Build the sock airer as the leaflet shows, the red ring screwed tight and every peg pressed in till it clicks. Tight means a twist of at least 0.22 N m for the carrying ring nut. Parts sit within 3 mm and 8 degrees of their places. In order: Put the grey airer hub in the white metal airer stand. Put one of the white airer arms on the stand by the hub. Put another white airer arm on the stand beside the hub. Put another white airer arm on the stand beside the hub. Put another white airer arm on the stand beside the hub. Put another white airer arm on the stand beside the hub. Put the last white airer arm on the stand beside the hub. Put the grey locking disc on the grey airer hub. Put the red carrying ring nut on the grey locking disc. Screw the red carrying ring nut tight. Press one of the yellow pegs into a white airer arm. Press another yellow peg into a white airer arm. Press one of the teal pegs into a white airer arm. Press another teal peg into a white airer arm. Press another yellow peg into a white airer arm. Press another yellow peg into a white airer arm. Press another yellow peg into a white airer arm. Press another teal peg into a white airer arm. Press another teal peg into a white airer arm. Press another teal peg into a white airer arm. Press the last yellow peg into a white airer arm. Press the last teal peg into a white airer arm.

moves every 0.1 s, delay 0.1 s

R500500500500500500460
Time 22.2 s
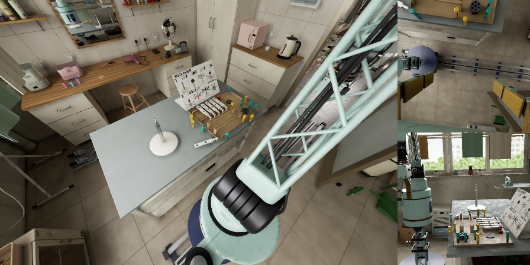C553 R655637387500600500577500563176e600462335

R496503506500499500460
R489508515500496500460
R480514528500493500460
R472519539500490500460
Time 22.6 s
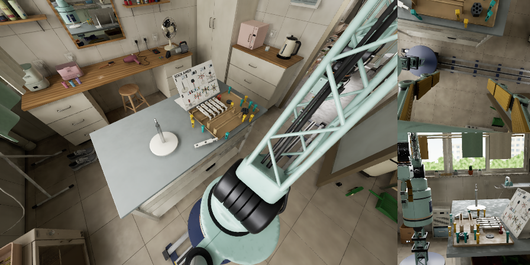C553 R653638391500600500576500565149e599463337

R467522546500488500460
R466523548501488500460
R465524548501488500466
R465524549502488501500
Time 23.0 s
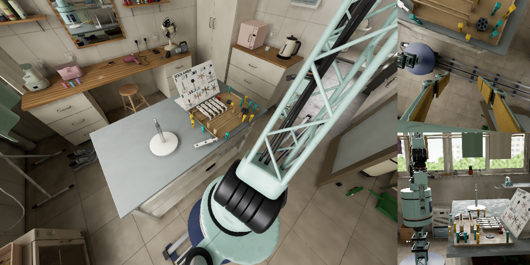C553 R637649412501600498562501578084e595469353

R465524549502488501500
R465524548502488501500
R464524549502488501500
R465524549503488501500
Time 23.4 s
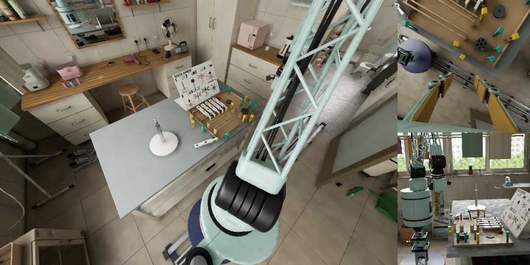C553 R622659433501600498546502589072e589479371

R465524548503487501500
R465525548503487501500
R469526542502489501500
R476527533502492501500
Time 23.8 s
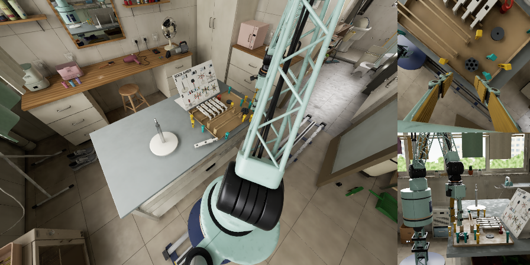C553 R606670454501600498528502596072e581491387

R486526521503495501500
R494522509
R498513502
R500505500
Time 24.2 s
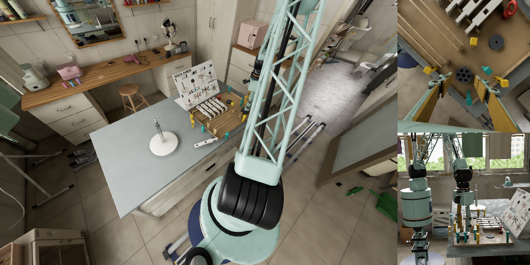C553 R600681462500600498522502597072e578501397

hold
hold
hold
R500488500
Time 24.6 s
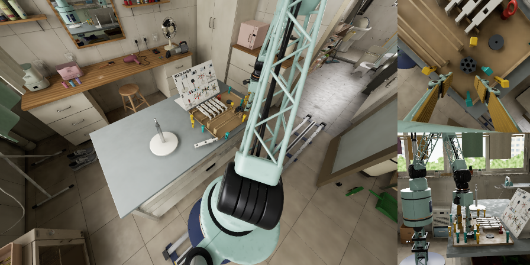C553 R601681462500600500522500597072e578501397

R500478500
R499477500500502500500
R498486501500507500500
R498493502499517500500
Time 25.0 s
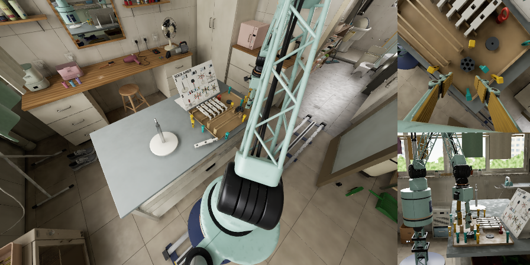C553 R600673462500600501525499597072e577496394

R498497501499527501500
R498501501500533501500
R498501500500535500500
R498500501500535500500
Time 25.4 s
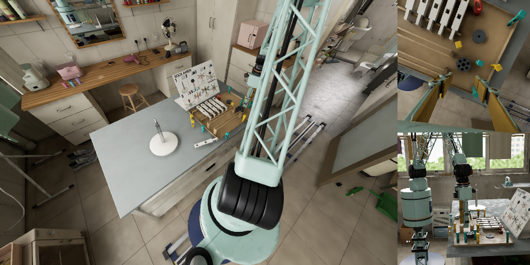C553 R600672462500600500558500581072e576495393

R498501502500535500500
R498501501500536500500
R497501501500536500500
R498502501500535500500
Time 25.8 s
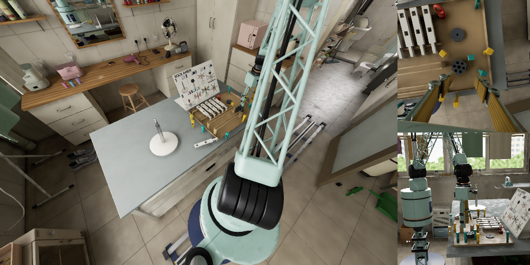C553 R598673463500600500595500532072e576495393

R498502501500535500500
R498502501500536501500
R498501500500536501500
R499502500500535500500
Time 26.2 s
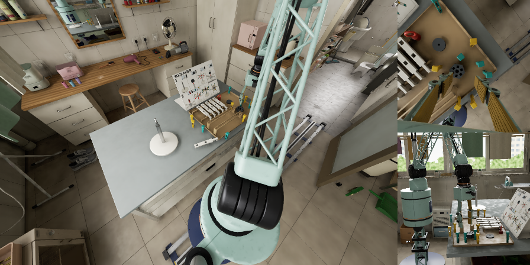C553 R598673463500600500599500483072e575496394

R498503501500533500500
R498508501500526500500
R498513501500517500500
R498516501500508500500
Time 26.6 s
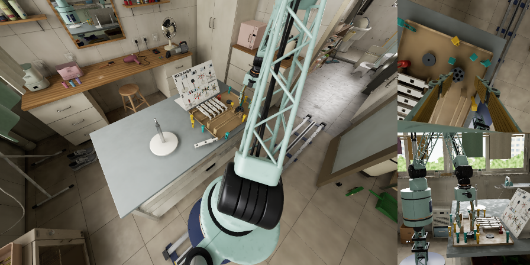C553 R597676464500600500577501436072e575497395

R499516500
R500510500
R500503500
hold
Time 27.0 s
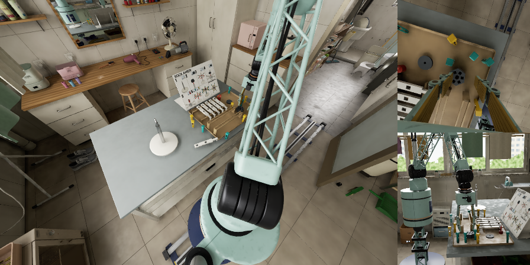C553 R596682464500600500574500433072e576501398

hold
hold
R494500504
R488500507
R486500507
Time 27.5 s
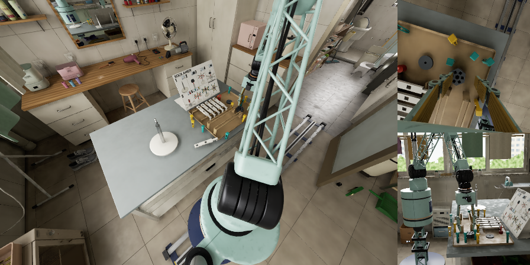C553 R595681465499600501574501433072e575501398

R489500506
hold
R499500501500500500500
hold
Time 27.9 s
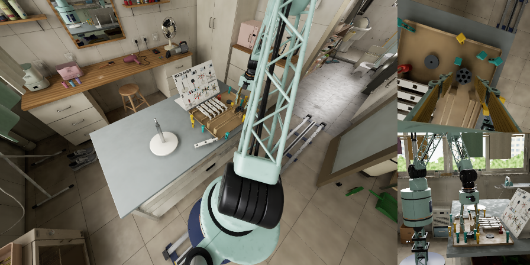C553 R591681467500600500574500433072e572502400

hold
hold
hold
R499508500
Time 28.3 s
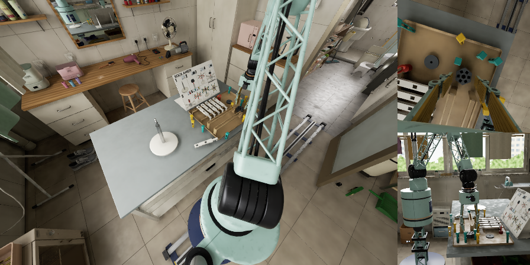C553 R591681467500600500574500433072e572501400

R499516500
R500520501
R500518500
R500514500
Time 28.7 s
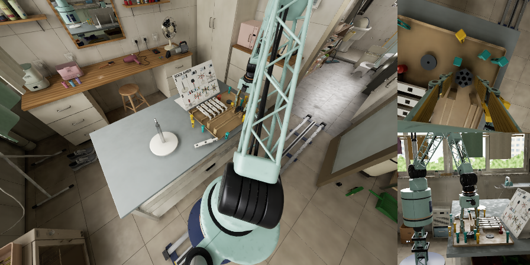C553 R591687467500600500574500433072e572505402

R500511500
R500506500
hold
hold
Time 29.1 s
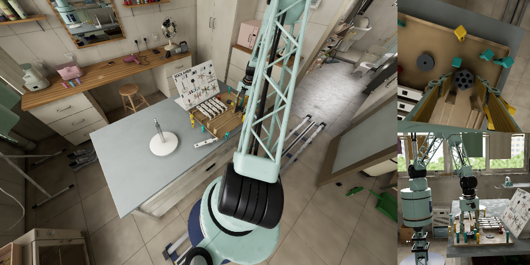C553 R591692467500600500574500433072e573509405

R500499500500500500460
R500500500500500500460
R500500500500500500460
R500500500500500500460
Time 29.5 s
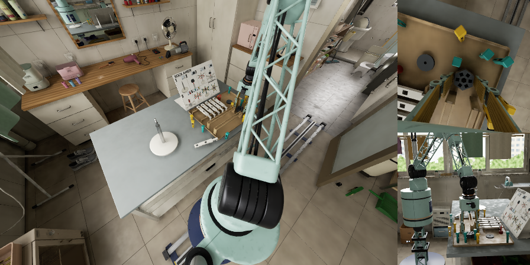C553 R591692467500600500574500433068e573509405

R500500500500500500460
R500500500500500500490
R500500500500500500490
R500500500500500500490
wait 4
R500487500
R500473500
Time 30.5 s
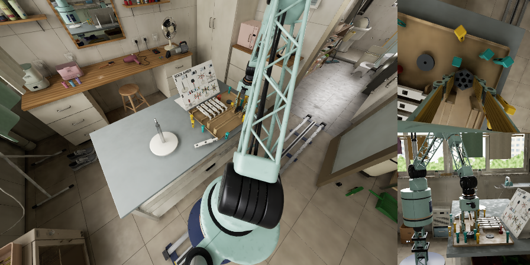C553 R591692467500600500574500433057e573509405

R500461500
R500460500
R500467499
R500478500
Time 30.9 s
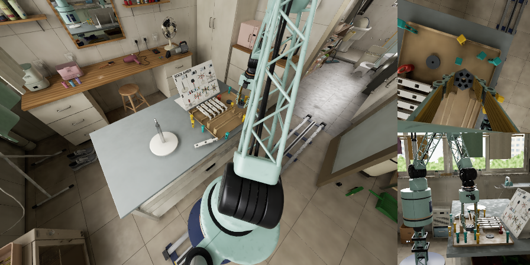C553 R591677467500600501574500433057e571498397

R500490501
hold
hold
hold
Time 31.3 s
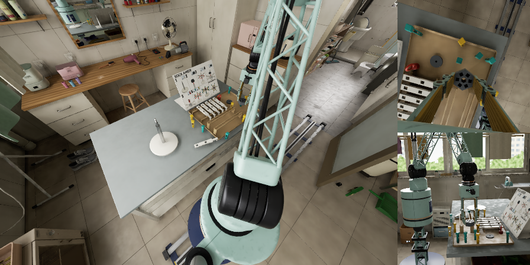C553 R591671467500600500574500433057e570495395

R497491498
R492483496
R481483491
R469489486
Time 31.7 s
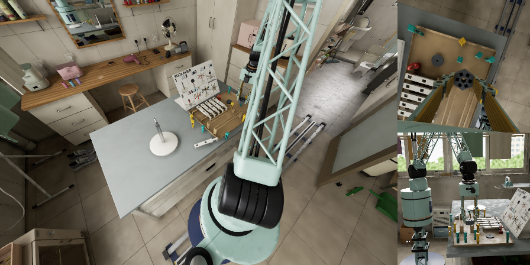C553 R589667466500600500574500433057e569492393

R457491481
R451490478
R450491477
R454493479
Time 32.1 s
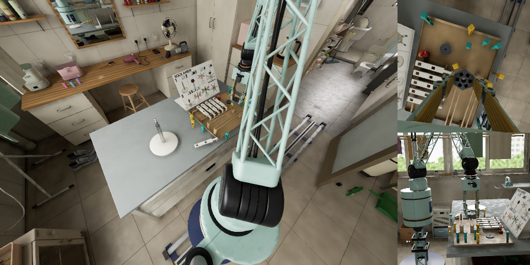C553 R572663458501600501574500433057e558484387

R462495483
R472499488
R484506492
R493510497
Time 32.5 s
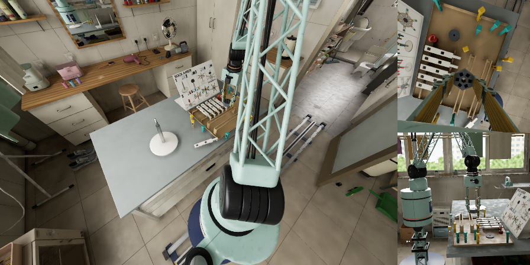C553 R555661450501600501574500433057e547479383

hold
R500502500
hold
hold
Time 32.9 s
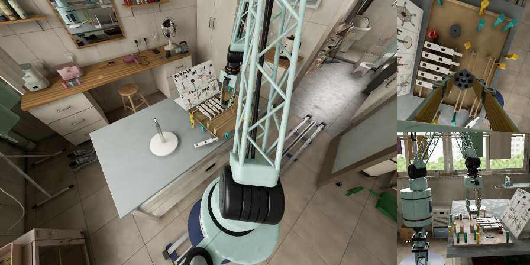C553 R553663449500600500574500433057e547480385

B500501500
B500508500
B500521500
B500535500
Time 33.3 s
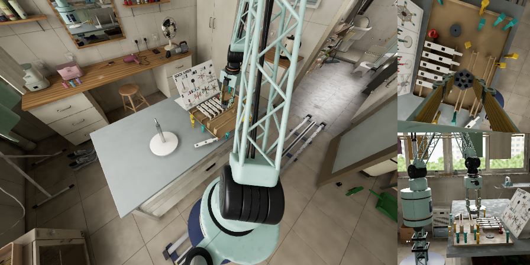C553 R552663449500600500574500433057e546480384

B500546500
B500552500
R500500500501500499500 B500553500
B500549500
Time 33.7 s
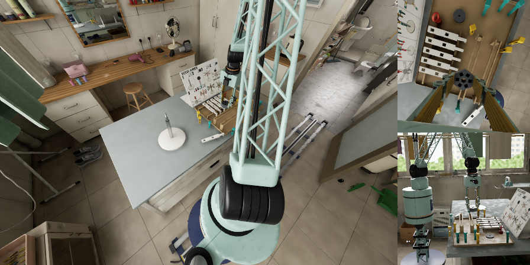C553 R553663449500600500574500433057e547480385

B500541500
B500530500
R501500500499500501500 B500516500
hold
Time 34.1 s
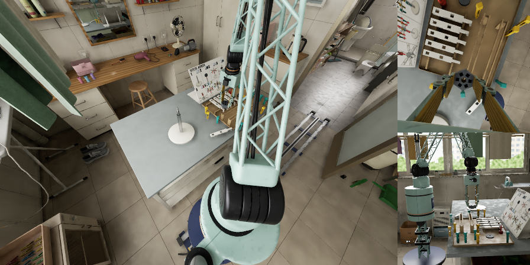C553 R553663450501600501574500433057e545480384

hold
hold
hold
hold
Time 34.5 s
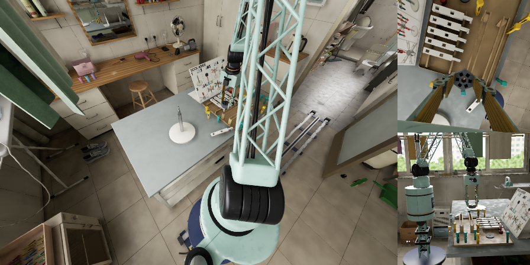C553 R553663449500600500574500433057e547480385

R490495496
R479488490500499500500
R466481484500498500500
R457477481499497500500
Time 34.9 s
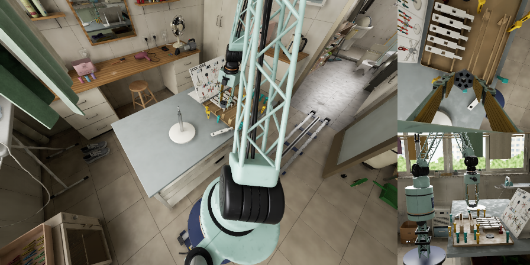C553 R550662448500600500574500433057e544478382

R451474478498497500500
R449473477498497501500
R449473477499497502500
R449473477498497502500
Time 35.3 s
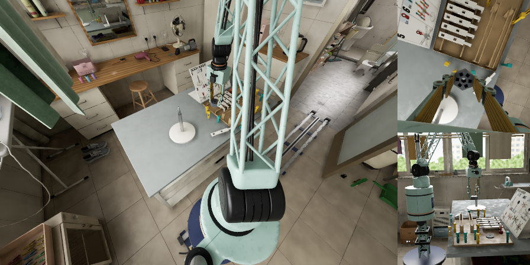C553 R531651439502600501577499436057e531468370

R449473477498497502500
R449473477498497502500
R449473477498497502500
R449473478498497502500
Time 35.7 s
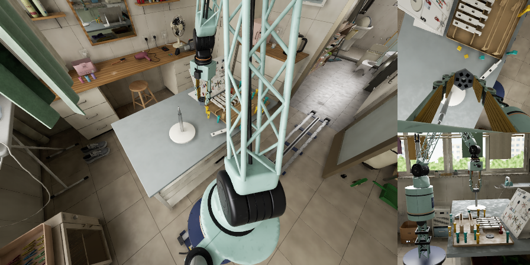C553 R506638427502600501580499440057e519460356

R452475478498497502500
R455477480498498502500
R463482484498498502500
R473488488
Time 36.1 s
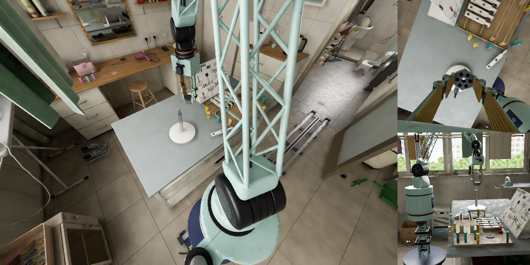C553 R487628419502600501582499443057e511454343

R484499493
R492507496
R498508500
R500503500
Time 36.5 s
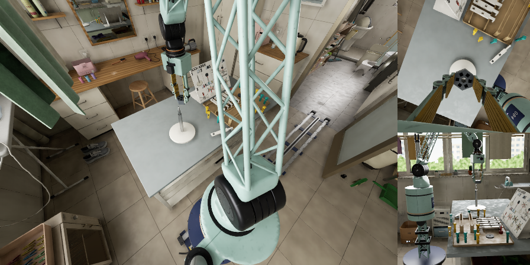C553 R476625414501600500583499445057e507454341

hold
R500499500
hold
hold
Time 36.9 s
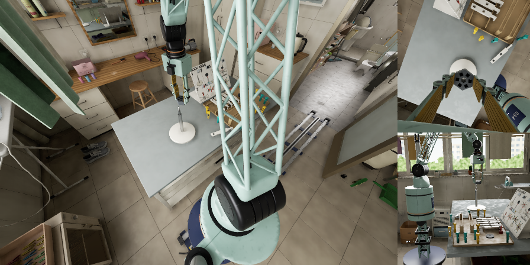C553 R476626414500600500583500445057e508454341

hold
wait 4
R496500492500496500500
R491500484501493500500
R488500481501493500500
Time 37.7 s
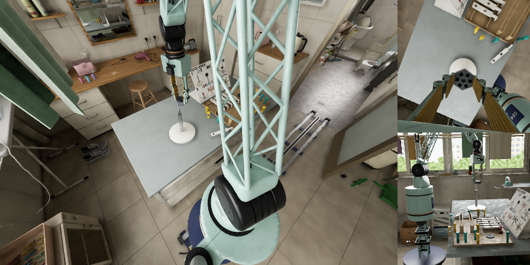C553 R475626412500600499585500447057e507454341

R489501483500494500500
R494505490499496501500
R497508496
R500513500
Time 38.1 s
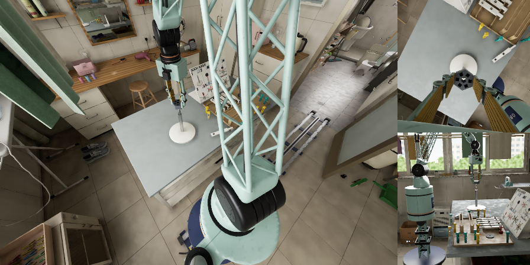C553 R471627406501600501589500454057e505452337

R500517500
R500517500
R500514500
R500507500
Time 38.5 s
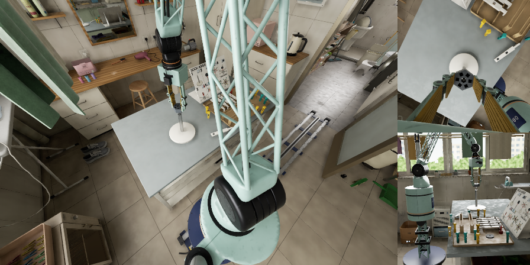C553 R471635405500600500589500454057e503455342

hold
hold
hold
hold
R500503499500500499500
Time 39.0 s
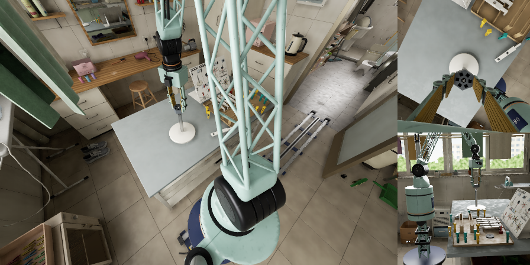C553 R471636406499600500589501454057e502456343

R500506499
R499510500
R500512500
R500513500
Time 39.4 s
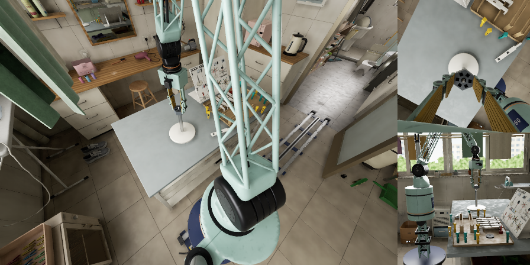C553 R471638405501600500589500454057e501457345

R500511500
R500507500
hold
hold
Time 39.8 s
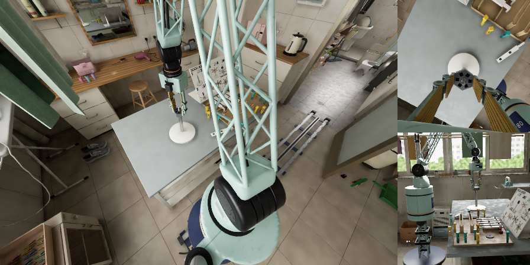C553 R471643405500600500589500454057e499459348

R500501500500500500515
R500501500500500500512
hold
hold
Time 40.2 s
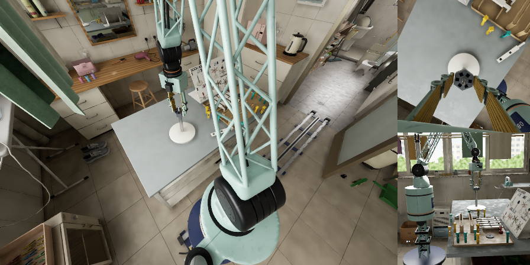C553 R471643405500600500589500454065e499459348

hold
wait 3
R501487500
R502473501
R508464506500499500500
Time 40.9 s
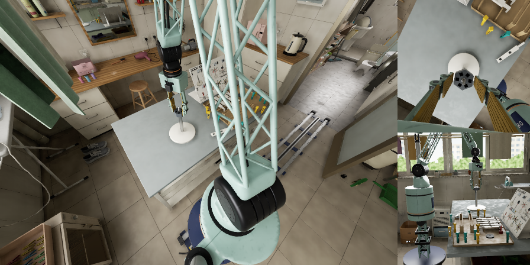C553 R471641405500600500589500454069e500458346

R515466515500497500464
R526481524499490500500
R536500532499482499500
R541519539499480499500
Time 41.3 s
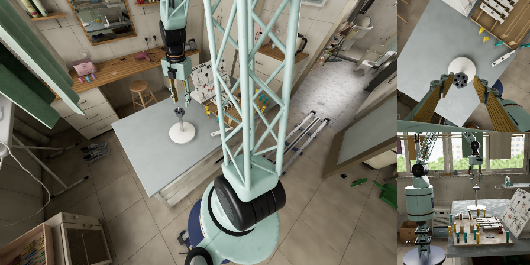C552 R478628411500600501592501461061e508453341

R544527539500480499500
R546530540501481499500
R545531541502481499500
R545531540502481499500
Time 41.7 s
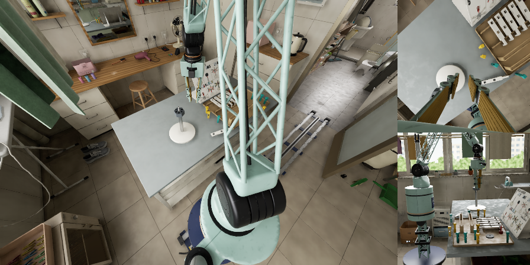C553 R496638428499600498600501491033e515461358

R546530540502481498500
R546530540503482498500
R545531540503482498500
R545531539503481498500
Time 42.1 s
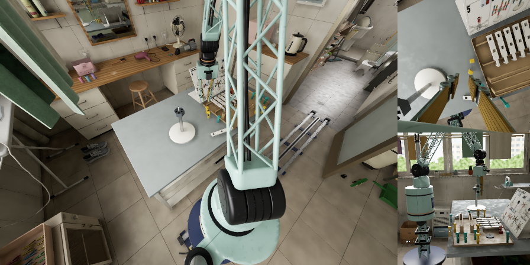C553 R516651446499600498598502520033e525473376

R545531540502481499500
R546531540502481499500
R545531539503482498500
R537532533503485498500
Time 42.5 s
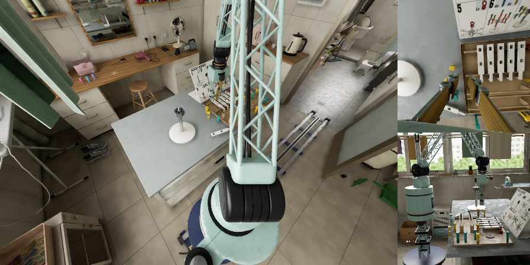C553 R533662461499600497589502545033e536487392

R528532524503488498500
R517528514503493498500
R507522506
R502512501
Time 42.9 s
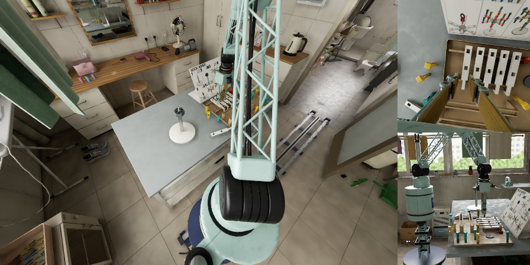C553 R547677474499600498578502563033e544500403

hold
hold
hold
hold
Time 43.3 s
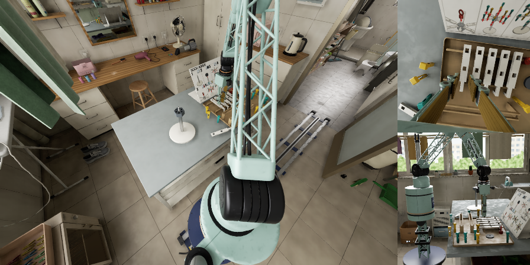C553 R548680475500600500577500563033e544501404

R500506500501500501500
R499513500
R500516500
R500514500
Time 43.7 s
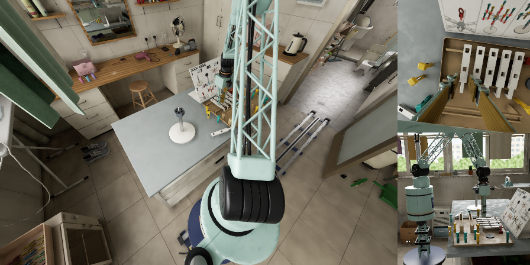C553 R548683475500600500578500563033e544503405

R500512501
R500510501
hold
R500501499
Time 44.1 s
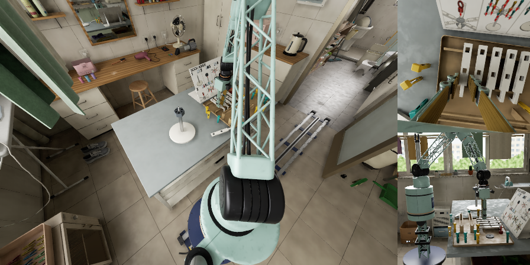C553 R548689475500600500578500563033e544507408

hold
R500501500500500500467
hold
R500500500
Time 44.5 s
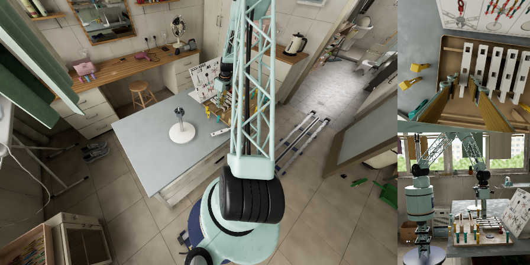C553 R548689475500600501578500563033e544507408

hold
hold
hold
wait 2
R500488500
